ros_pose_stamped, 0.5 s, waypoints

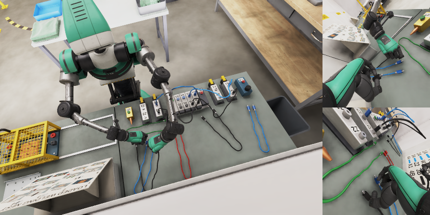R 588 79 27, 26 2 -97, -8 100 0, 20, tips 16 22 106, 17 70 108, 7 43 74, -10 40 66, -21 39 59. L 679 185 150, 14 0 -99, 4 100 0, 3, tips 18 -34 106, 19 -58 107, 7 -45 63, -10 -43 56, -22 -42 51. Base. Camera 888 234 992, -46 3 -89, 25 96 -9
right_pose: {position: {x: 0.5885, y: 0.0785, z: 0.0266}, orientation: {x: -0.042, y: 0.991, z: 0.003, w: 0.130}}
right_gripper: {position: 0.0197}
right_thumb: {thumb_x: 0.0164, thumb_y: 0.0219, thumb_z: 0.1063}
right_index: {index_x: 0.0169, index_y: 0.0702, index_z: 0.1075}
right_middle: {middle_x: 0.0065, middle_y: 0.0431, middle_z: 0.0741}
right_ring: {ring_x: -0.0097, ring_y: 0.0400, ring_z: 0.0657}
right_little: {little_x: -0.0209, little_y: 0.0387, little_z: 0.0592}
left_pose: {position: {x: 0.6791, y: 0.1851, z: 0.1503}, orientation: {x: 0.018, y: 0.997, z: 0.000, w: 0.069}}
left_gripper: {position: 0.0027}
left_thumb: {thumb_x: 0.0185, thumb_y: -0.0336, thumb_z: 0.1062}
left_index: {index_x: 0.0195, index_y: -0.0579, index_z: 0.1073}
left_middle: {middle_x: 0.0066, middle_y: -0.0448, middle_z: 0.0626}
left_ring: {ring_x: -0.0105, ring_y: -0.0427, ring_z: 0.0558}
left_little: {little_x: -0.0219, little_y: -0.0418, little_z: 0.0505}
base: {forward: 0.0000, left: 0.0000, turn_left: 0.000}

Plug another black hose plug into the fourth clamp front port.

right_pose: {position: {x: 0.6078, y: 0.1087, z: 0.0210}, orientation: {x: 0.135, y: 0.982, z: -0.016, w: 0.129}}
right_gripper: {position: 0.0136}
right_thumb: {thumb_x: 0.0167, thumb_y: 0.0275, thumb_z: 0.1056}
right_index: {index_x: 0.0174, index_y: 0.0643, index_z: 0.1070}
right_middle: {middle_x: 0.0065, middle_y: 0.0441, middle_z: 0.0741}
right_ring: {ring_x: -0.0097, ring_y: 0.0400, ring_z: 0.0666}
right_little: {little_x: -0.0206, little_y: 0.0387, little_z: 0.0592}
left_pose: {position: {x: 0.6794, y: 0.1855, z: 0.1501}, orientation: {x: 0.017, y: 0.997, z: 0.000, w: 0.070}}
left_gripper: {position: 0.0000}
left_thumb: {thumb_x: 0.0186, thumb_y: -0.0391, thumb_z: 0.1040}
left_index: {index_x: 0.0203, index_y: -0.0513, index_z: 0.1031}
left_middle: {middle_x: 0.0066, middle_y: -0.0446, middle_z: 0.0632}
left_ring: {ring_x: -0.0107, ring_y: -0.0429, ring_z: 0.0557}
left_little: {little_x: -0.0214, little_y: -0.0418, little_z: 0.0504}
base: {forward: 0.0001, left: 0.0001, turn_left: 0.000}
